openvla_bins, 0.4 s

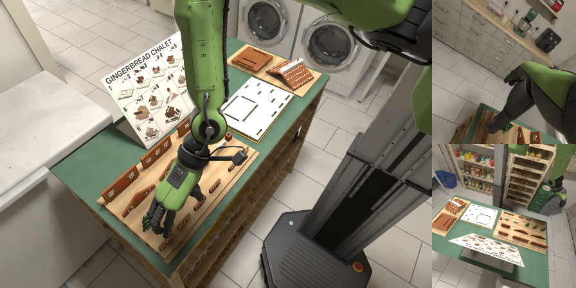R -73 154 601, 0 65 76, -66 57 -49, 95, tips 15 -8 124, 21 102 125, 4 104 125, -12 103 122. Base. Camera 836, -1 -62 -78

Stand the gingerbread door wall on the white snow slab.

111 100 175 115 139 163 220 128 127 128 128 127 128 128 126 128 128 125 128 128 128 128
